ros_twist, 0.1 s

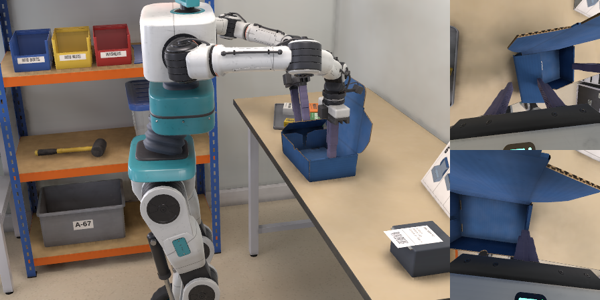R 490 -97 86, 1 -1 -100, 17 -98 1, 0. L 448 151 111, 7 -43 -90, 15 -89 43, 68. Base. Camera 26 -1814 857, 7 92 -40, 100 -9 -2

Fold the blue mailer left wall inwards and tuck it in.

right_twist: {linear: {x: 0.000, y: 0.000, z: 0.000}, angular: {x: 0.00, y: 0.00, z: 0.00}}
right_gripper: {position: 0.000}
left_twist: {linear: {x: 0.015, y: -0.084, z: -0.076}, angular: {x: 0.00, y: 0.00, z: 0.00}}
left_gripper: {position: 0.070}
cmd_vel: {linear: {x: 0.000, y: 0.000}, angular: {z: 0.00}}
